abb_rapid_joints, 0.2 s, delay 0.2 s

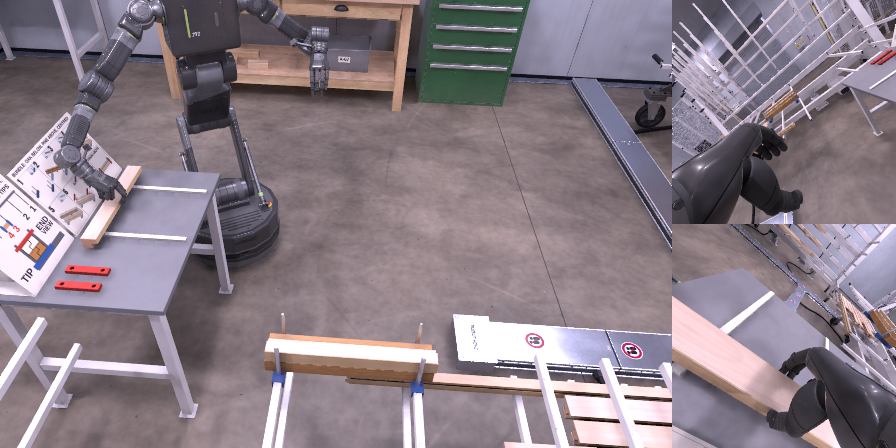R joints 32 45 -24 30 95 -73 -105, 414 -509 55, -1 0 -100, 49 87 -1, 50, tips 15 14 124, 24 79 125, 7 79 125, -10 42 56, -22 42 51. L joints 1 48 12 123 63 -63 -6, 433 312 350, 31 -14 -94, -84 42 -34, 60, tips 15 -9 124, 21 -84 125, 4 -84 125, -12 -85 122, -27 -87 109. Torso joints 388. Base. Camera 2102 -422 1261, -67 34 -66, 43 90 2
T_ROB_R: MoveAbsJ [32.2,45.5,-23.9,30.1,95.1,-72.8,-105.3], vmax, fine, tool0;
T_ROB_R: g_MoveTo 50.0;
T_ROB_R: Set_thumb [15.4,14.3,124.4];
T_ROB_R: Set_index [24.1,79.2,125.2];
T_ROB_R: Set_middle [6.8,79.4,125.1];
T_ROB_R: Set_ring [-9.8,41.8,56.3];
T_ROB_R: Set_little [-21.9,41.9,51.4];
T_ROB_L: MoveAbsJ [0.9,48.4,11.8,122.9,62.7,-63.2,-6.5], vmax, fine, tool0;
T_ROB_L: g_MoveTo 59.6;
T_ROB_L: Set_thumb [15.1,-9.4,124.3];
T_ROB_L: Set_index [20.7,-83.9,125.5];
T_ROB_L: Set_middle [4.1,-84.0,125.0];
T_ROB_L: Set_ring [-12.4,-84.7,121.7];
T_ROB_L: Set_little [-27.3,-87.0,109.4];
Set_torso [388.4];
Set_base [0.0,0.0,0.0];

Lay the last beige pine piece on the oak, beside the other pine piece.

T_ROB_R: MoveAbsJ [26.3,55.0,-23.7,52.9,98.3,-71.6,-86.3], vmax, fine, tool0;
T_ROB_R: g_MoveTo 35.3;
T_ROB_R: Set_thumb [17.7,46.9,116.2];
T_ROB_R: Set_index [21.8,60.9,122.1];
T_ROB_R: Set_middle [6.1,63.0,121.0];
T_ROB_R: Set_ring [-9.9,41.4,56.4];
T_ROB_R: Set_little [-21.4,41.4,51.8];
T_ROB_L: MoveAbsJ [0.8,48.4,11.8,122.8,62.8,-63.2,-6.6], vmax, fine, tool0;
Set_base [0.0,0.1,0.0];
